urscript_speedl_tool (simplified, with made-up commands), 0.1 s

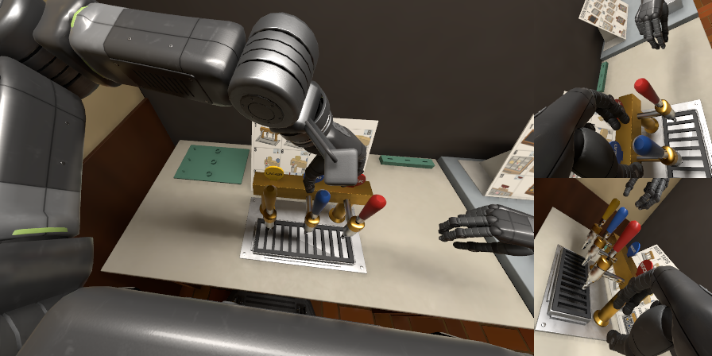R 411 398 128, -36 91 18, -82 -40 41, 26, tips 15 26 124, 24 67 126, 7 68 126, -10 40 66, -21 39 60. L 111 272 193, 0 100 0, -95 0 -31, 51, tips 15 -14 124, 23 -80 125, 6 -79 125, -10 -40 66, -21 -39 59. Base. Head 7 52. Camera 621, 0 80 60, 100 0 0

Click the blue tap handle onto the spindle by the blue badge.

right: speedl(in_tool([0.000, 0.000, 0.000, 0.00, 0.00, 0.00]), a=5)
right: rq_move(137)
right: set_thumb([0.000, -0.052, 0.000])
right: set_index([0.000, 0.058, 0.000])
right: set_middle([0.000, 0.057, 0.000])
right: set_ring([0.000, 0.000, 0.000])
right: set_little([0.000, 0.000, 0.000])
left: speedl(in_tool([-0.062, 0.070, -0.040, 0.00, 0.00, 0.00]), a=5)
left: rq_move(73)
left: set_thumb([0.000, 0.052, 0.000])
left: set_index([0.000, -0.053, 0.000])
left: set_middle([0.000, -0.058, 0.000])
left: set_ring([0.000, 0.000, 0.000])
left: set_little([0.000, 0.000, 0.000])
set_base([0.000, 0.000, 0.00])
set_head([0.00, 0.00])
